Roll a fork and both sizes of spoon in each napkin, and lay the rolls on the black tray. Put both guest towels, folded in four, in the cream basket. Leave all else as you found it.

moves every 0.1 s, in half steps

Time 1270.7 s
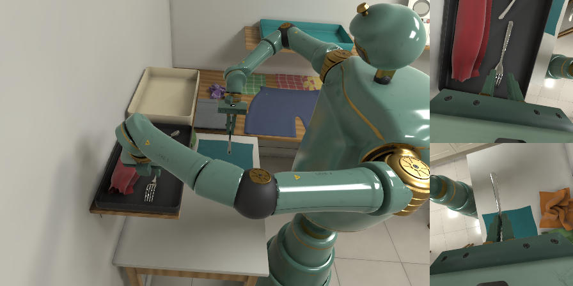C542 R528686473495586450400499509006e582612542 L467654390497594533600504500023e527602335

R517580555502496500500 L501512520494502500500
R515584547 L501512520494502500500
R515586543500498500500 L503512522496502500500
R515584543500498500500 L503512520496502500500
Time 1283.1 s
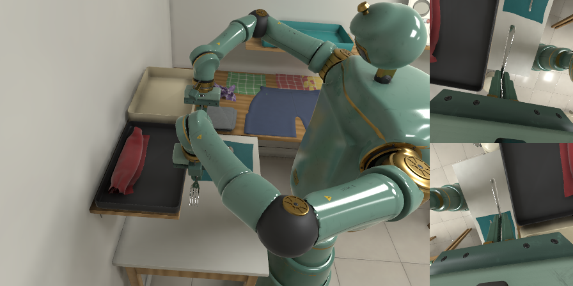C542 R500652444495598479400497509005e546590511 L499651386496597524600504499006e535593313

hold
hold
hold
B499498499
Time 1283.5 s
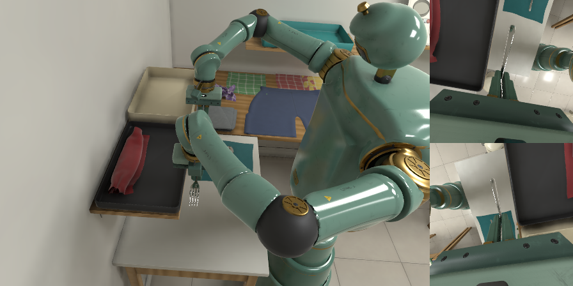C542 R501652444496598479400498507005e546590511 L499651386496597524600504499006e535593313

B497494497
B494488495
B490481492
B486474489
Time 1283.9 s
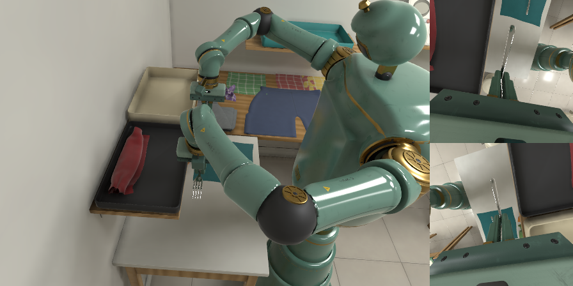C542 R505652452496598480400498509005e551590517 L502651394497597525600504497006e537593319

B483469487
B481465485
B479462483
B477459482
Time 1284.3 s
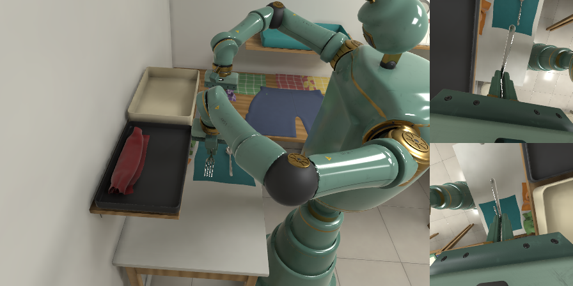C542 R515652469495598480401498513005e564590533 L509651412497597525600504493006e541593336

B477458481
B477458481
B477459482
B479461483
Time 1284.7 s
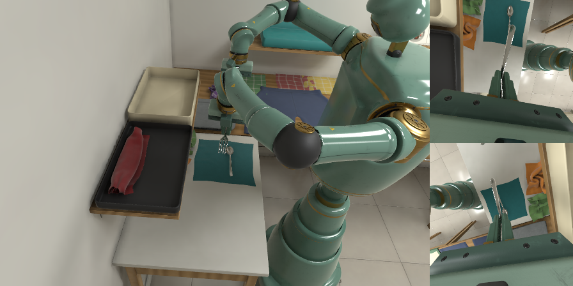C542 R532652495494598480402498519005e582590553 L522651438499597525599504487006e549593358

B481465485
B483469487
B486474489
B489480491
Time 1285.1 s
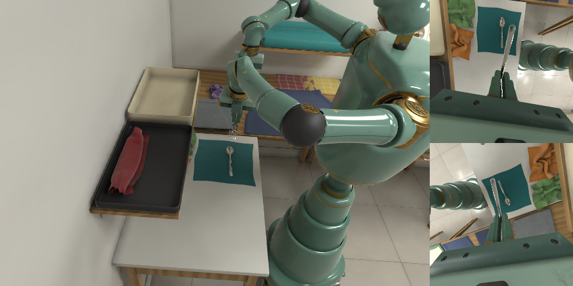C542 R541652508493598480403498523005e596590567 L530651452500597524599505484006e555593373

B493487494
hold
hold
hold
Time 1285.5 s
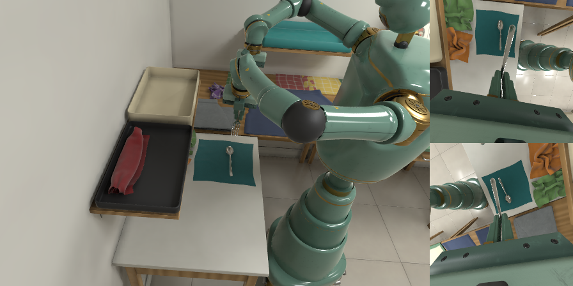C542 R544652512493598480403498524005e600590571 L532651455500597525598504482006e556593377

hold
hold
hold
hold
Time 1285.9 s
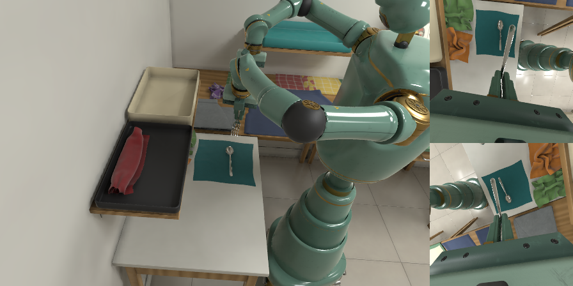C542 R544652512493598480403498524005e600590570 L533651456500597525598504483006e556593377

R500500498
hold
hold
hold
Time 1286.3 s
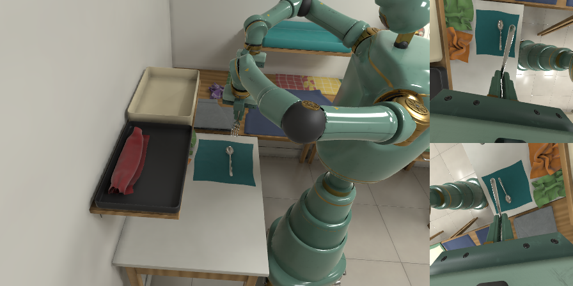C542 R544652512493598480403498524005e600590570 L532651455500597525598504483006e556593377

R502502500 L502502500
R500510500e499516502 L500512500e498520499
R500522500e499528502 L500522500e495538497
R500532500e497538503 L500530500e495546497
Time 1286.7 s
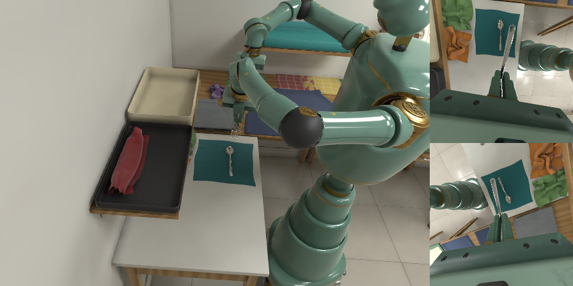C542 R544656512493598480403498524005e599593571 L532655455500597525598504482006e556597377

R500540500e497546505 L500538500e495552497
R500544500e495550505 L500546500e493556497
R502554500e495554505 L501556498e493560497
R502552500e495552505 L500550500e493556497
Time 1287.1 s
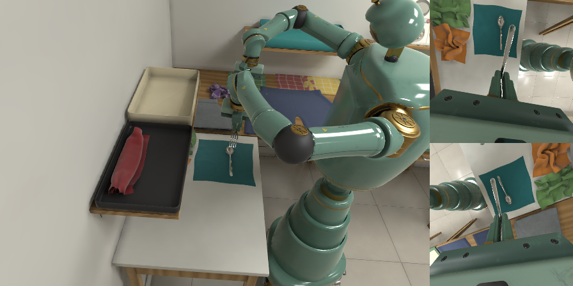C542 R544666512493598480403498524005e598604572 L532666455500597525598504483006e554609376

R502546500e495550505 L500546500e493552497
R500540500e495546505 L500540500e493548497
R500542500e495546503 L502540500e493548497
R502536500e495540503 L502536500500500498500e493544497
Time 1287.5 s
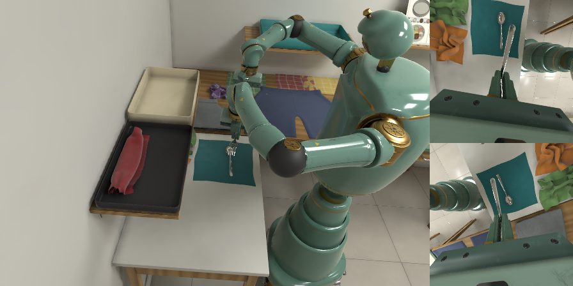C542 R544676512493598480403498524005e597614573 L532675455500597525598504483006e553620376

R502538500500500498500e495540505 L502538500e492542500
R502542500e493548506 L502542500e491548498
R500544500e493550506 L500546500e491550498
R500538500e495544505 L500538500e491544498
